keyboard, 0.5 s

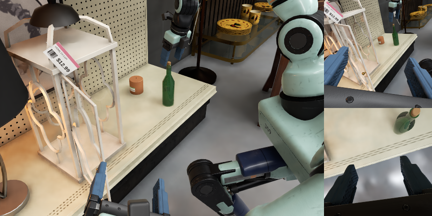R 38 462 991, -20 96 18, 69 1 72, 71. L -51 374 318, -5 7 100, 91 41 1, 94. Camera 755, 0 57 82, 100 -1 0

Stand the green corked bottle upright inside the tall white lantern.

R> d17 f34 w32 i6 e1 j5 x1
